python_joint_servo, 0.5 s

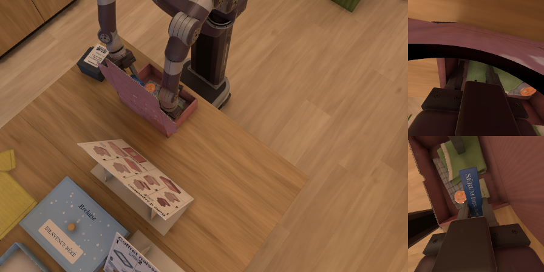R joints -15 31 47 80 74 28 -133, 449 19 118, 9 49 -87, 98 -17 0, 29. L joints 8 44 44 71 5 21 -13, 453 239 33, -1 -3 -100, 0 -100 3, 50. Torso joints 810. Base. Camera 864 704 1355, -31 -20 -93, -63 78 4
right.servo_j([-0.261, 0.537, 0.816, 1.397, 1.283, 0.488, -2.328])
right.gripper.move(0.029)
left.servo_j([0.144, 0.762, 0.775, 1.247, 0.085, 0.367, -0.219])
left.gripper.move(0.050)
torso.move(0.810)
base.move(0.000, 0.000, 0.000)

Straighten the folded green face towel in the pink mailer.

right.servo_j([-0.260, 0.541, 0.813, 1.395, 1.280, 0.489, -2.324])
right.gripper.move(0.023)
left.servo_j([0.143, 0.800, 0.773, 1.221, 0.088, 0.356, -0.221])
